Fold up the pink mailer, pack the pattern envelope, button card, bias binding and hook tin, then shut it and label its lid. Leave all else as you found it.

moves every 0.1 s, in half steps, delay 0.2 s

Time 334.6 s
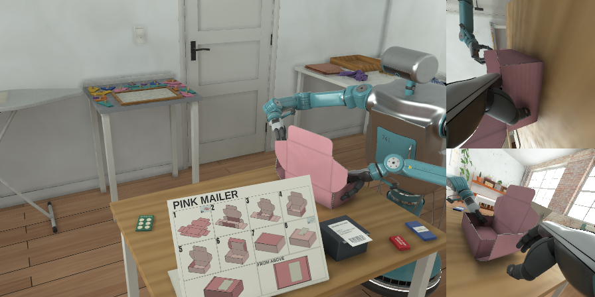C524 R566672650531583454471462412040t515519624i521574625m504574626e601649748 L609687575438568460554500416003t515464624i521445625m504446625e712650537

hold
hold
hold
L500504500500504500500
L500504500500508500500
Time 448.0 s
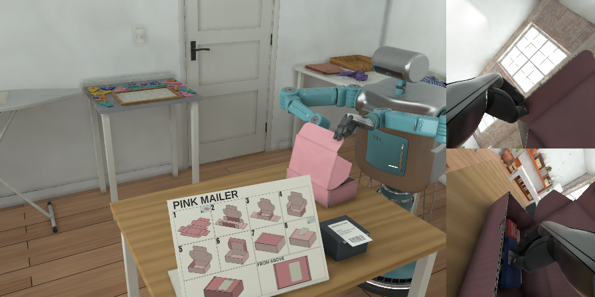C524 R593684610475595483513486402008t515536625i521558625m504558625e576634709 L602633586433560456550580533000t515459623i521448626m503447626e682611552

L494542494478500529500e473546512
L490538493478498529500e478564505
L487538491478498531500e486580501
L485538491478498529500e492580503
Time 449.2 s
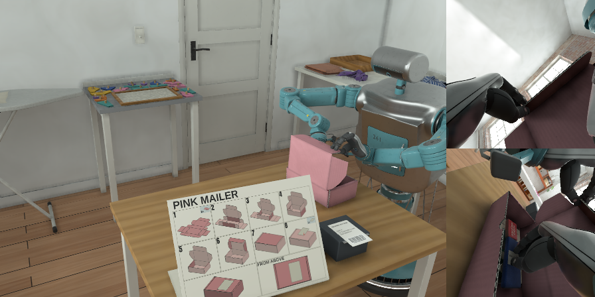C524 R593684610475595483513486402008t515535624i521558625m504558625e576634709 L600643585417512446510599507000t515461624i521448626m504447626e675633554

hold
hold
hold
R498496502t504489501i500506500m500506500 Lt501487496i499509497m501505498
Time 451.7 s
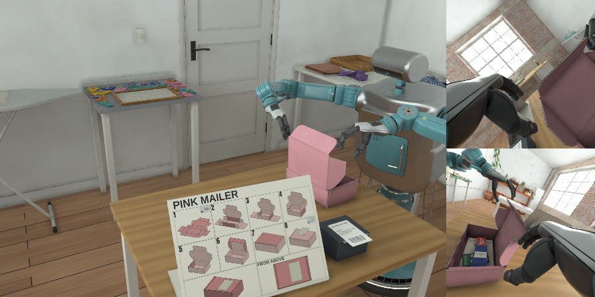C524 R561648628534590473500471404062t515508625i521585625m504586625e577627725 L605635564448585490582553523062t515492624i521415625m505415625e713623539

R518498473 L489512491511532487500
L489514489511532487500
L487516489511532487500
L487514489511532487500
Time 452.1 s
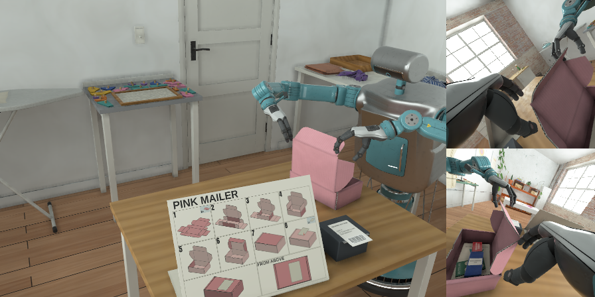C524 R562645617538590478504475403062t515508625i521585625m504586625e576624710 L604638562456589509590543507062t515492624i521415625m505415625e714622539

L487514491511534487500
L486514493511534487500
L486514495509532487500
L484514497509532487500
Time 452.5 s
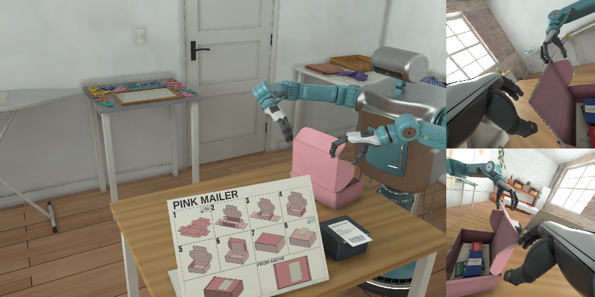C524 R562645617538590478504475403062t515508625i521585625m504586625e576624710 L601641561469592526593535488062t515492624i521415625m505415625e707625540

L482514503511532487500
L481514509511532487500
L479510523507524490500
L480506533504514494500e461492521
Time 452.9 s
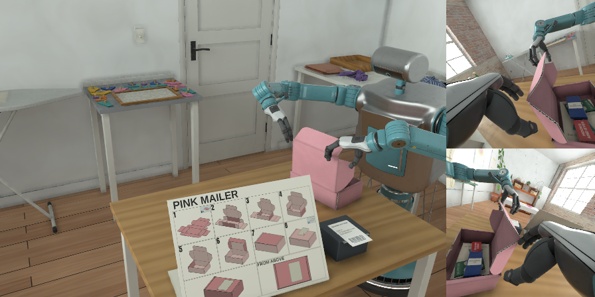C524 R562645617538590478504475403062t515508625i521585625m504586625e576624710 L599644561486591539591528468062t515492624i521415625m505415625e693628543

L488502525
L495500508
hold
hold
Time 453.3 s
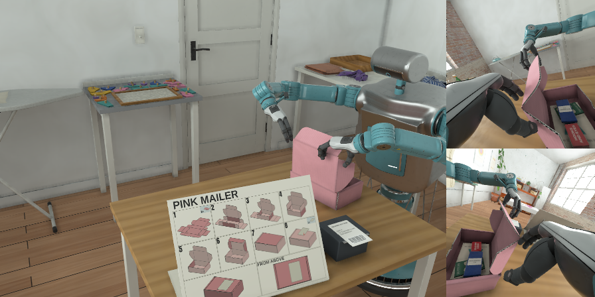C524 R562645617538590478504475403062t515508625i521585625m504586625e576624710 L595645566495590543587525458062t515492624i521415625m505415625e684627548

R483502485504494498500 L506500496500496498500
R464502470510486497500 L513500491500490496500
R485502461508486497500 L515502487500488494500
R527498458 L517502487502486494500
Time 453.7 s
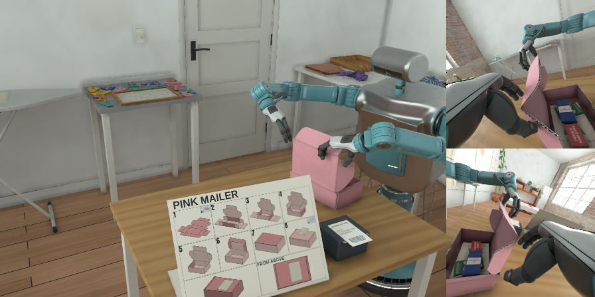C524 R559645615540590481507477403062t515508625i521585625m504586625e576624707 L596645566495590543588524460062t515492624i521415625m505415625e685627548

R546498461 L510500499500490496500
R548498463 L499500514500496498500
R544500467e502494504 L490500527500500500500
R542500475496500500500 L486500537500500504500
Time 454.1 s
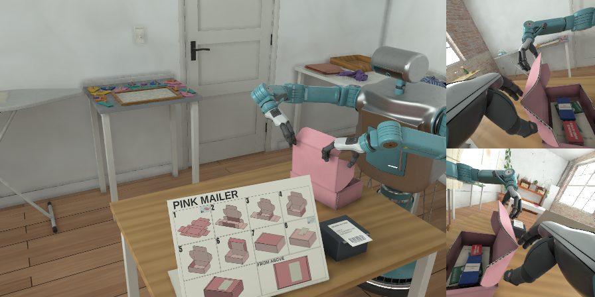C524 R564645607541590485511479403062t515508625i521585625m504586625e578623694 L598645565495590543592521467062t515492624i521415625m505415625e690626545

R540498491492498503500 L499498540499502508500
R535500510486496505500 L516500533499504514500t501498500
R531504522480494507500t501502500 L530504526497506520500t501497500
R532506528480494507500t501503500 L534508526497506522500t501496500e553518481
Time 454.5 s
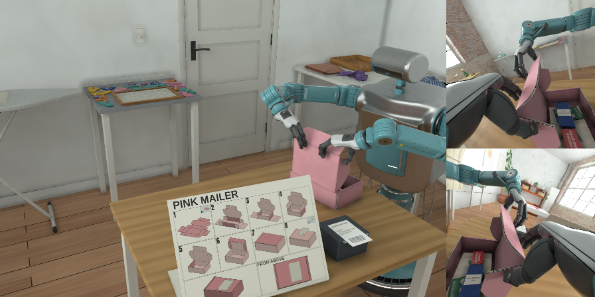C524 R573645603540590482512476404065t514506624i521585625m504586625e577623696 L597645572492590542591524466065t514495624i521415625m505415625e690627545

R532510530480492507500 L534510528497508520500t501496500
R532512528480492507500t501503500 L534512526495510520500t501495500
R523512521484494505500t500503500i501500500 L525512518497508514500
R511506509t500504500 Lt500496500
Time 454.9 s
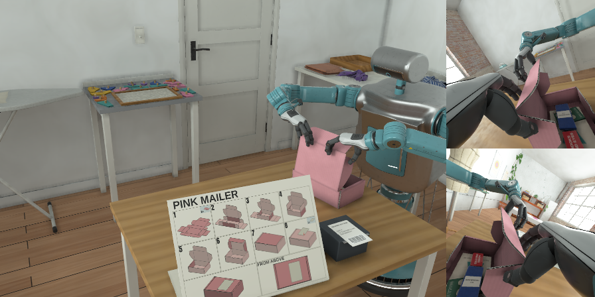C524 R579647608535589471519463409064t515507624i521586625m504586625e576628709 L604647577480589541585537461064t515494624i521414625m505415625e700631541

Ri501499500 L502504502
L500502502500500500500
Lt499496501
Li500502500
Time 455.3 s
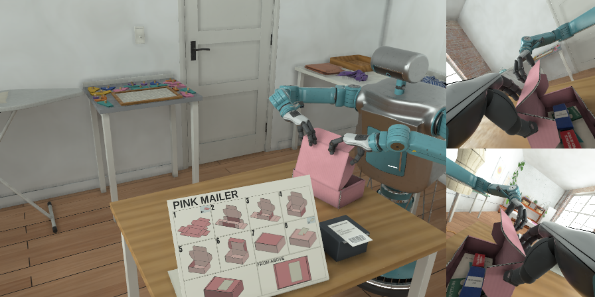C524 R581647610534588467521459411064t515508624i521586625m504586625e575630714 L606648579477589540582540459063t516492624i521414625m505415625e705633540

R510502505500498500500i500498500 L509502507
R525504518e502496524 L521504521500500502500t500497500
R534510526494496504500t500504500e502504538 L532510528499504508500t500499500
R534518528486492507500e502520538 L534518528497510514500t501496500i500503500m500502500
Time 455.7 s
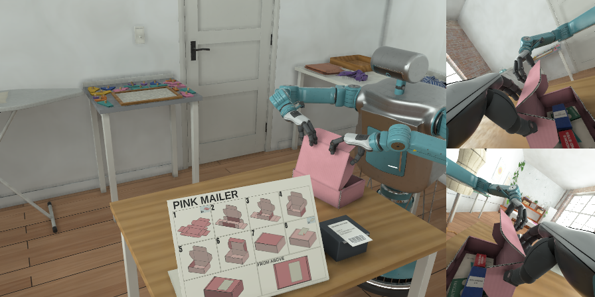C524 R583648611535588468522459411063t515508624i521586625m504586625e575631714 L608648580477589540582540459062t515492625i521414625m505415625e705633540

R530528526482486507500i500498501e504532536 L532528524497512518500t501494500i500505500
R528530524482484507500 L529530522497514518500t501495500i500504500
R528530522482484507500 L528532522497516518500t500495499m500502500
R525534520484484507500 L525534520497518516500t500497500
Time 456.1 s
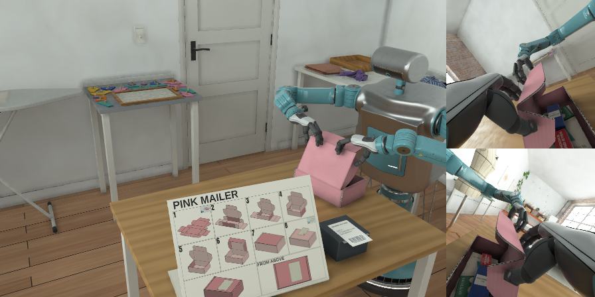C524 R590652617533586462530452417062t515509624i521586626m504586625e576634722 L615652585470587540574548453059t515490625i521416625m505416625e713637539

R517528515490486505500 L517526515499514512500t500498500
L508514505t500499500i500501500
R502504500i500499499 Lt499500500
Lm500499500
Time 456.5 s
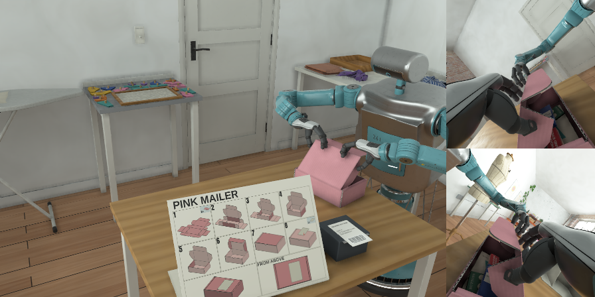C524 R594657620533584457540446426061t515509624i521585626m504586625e578640727 L619657589465584542564554445057t515490625i521417625m505418625e718643539

Rt499502500 Li501500500
Rt499501501 Lt501500500
hold
L498500502
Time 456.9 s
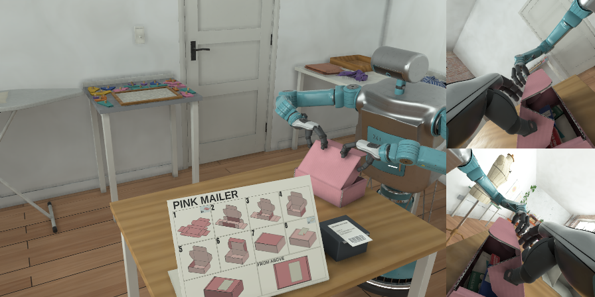C524 R594657620533584457540447426061t515509624i521585625m504586625e578641727 L619658589465584542564554445059t515491625i521416625m505417625e718643539

Ri500501500
Rt500498500 Lt500499500
Rt500501499i500497500m500499500 L508494499495496492500
Rt500506499i500494500m500497500 L522484497491490481500
Rt500506500m500498500 L524480496488484473500t500499500
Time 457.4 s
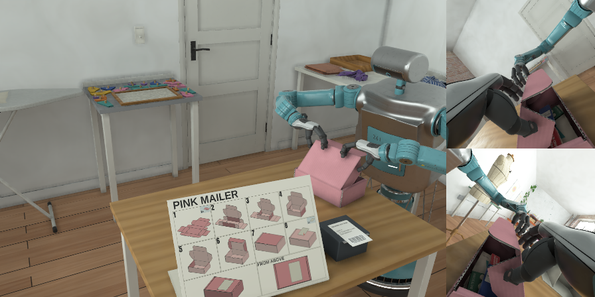C524 R594657620533584457540447425063t515508625i521585625m504586625e578641727 L619657589465584542564554445060t515492624i521416625m505417625e718643539

Rt500506500i500494500m500497500 L518482497490480471500i500499500m500497500
Rt500506500i500494500m500496500 L508484501492478468500t500501500
Rt500504500i500495500m500497500 L504486506492476468500e482452499
Rt500502500i500496500m500499500 L501488508490476471500e474450502
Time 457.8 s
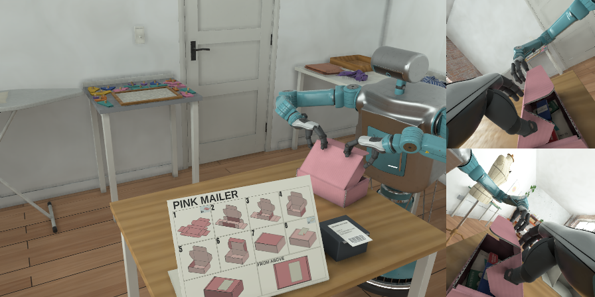C524 R594657620533584457540446426058t515510625i521582625m504583625e578641727 L624654588477592532577537449060t515491624i521416625m505417625e719635538

Rt500501500i500497500 L501488510492476470500
Rt499500500i500498500m500501500 L499490512494474472500
L497490512494472474500
Rt500499500 L495490514494470476500
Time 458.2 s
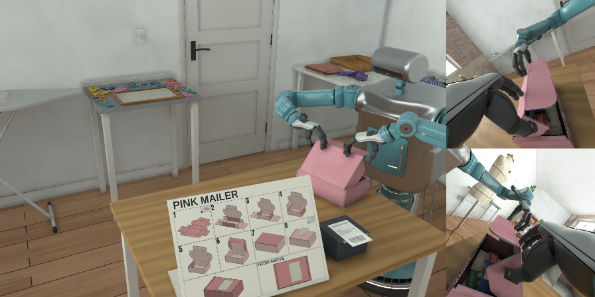C524 R594657620533584457540446426055t515511625i521581625m504581625e578641727 L625652589494597524591515462062t515492624i521415625m505414625e714625539

Ri501499500 L491492517494468476500
R485492513502502500500 L489494521495468478500
R460478533506506498500 L489494521495468480500
R438474534510508505500 L487494523495466482500
